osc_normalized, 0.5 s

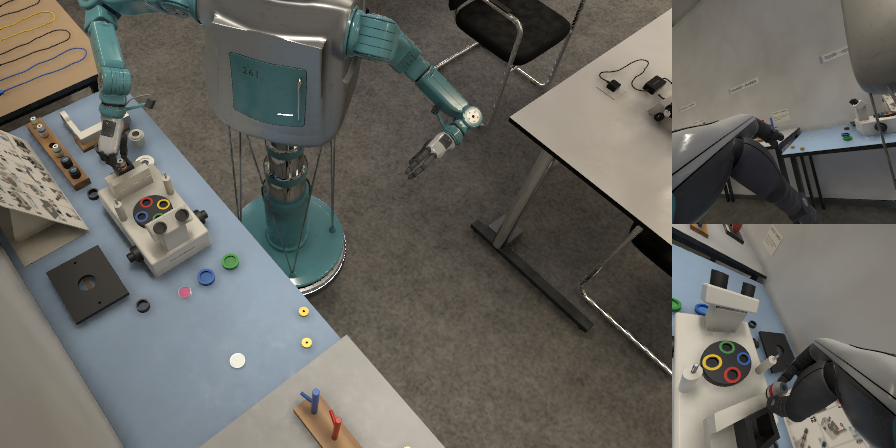R 331 -350 211, 0 -1 -100, 100 3 0, 10, tips 15 29 124, 15 62 126, 7 45 63. L 45 399 150, 46 -58 -67, -83 -1 -55, 96, tips 15 12 123, 21 -106 124, 4 -106 125. Base. Camera 1150 403 1471, -54 -10 -84, -27 96 6

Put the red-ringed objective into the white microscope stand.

[0.168, 0.326, -0.444, 0.002, -0.006, 0.345, 1.00, 0.000, 0.000, 0.000, 0.000, 0.000, 0.000, 0.000, 0.000, 0.000, 0.000, 0.000, 0.000, 0.000, 0.000, 0.000, -1.00, 0.000, 0.000, 0.000, 0.000, 0.000, 0.000, 0.000, 0.000, 0.000, 0.000, 0.000, 0.000]
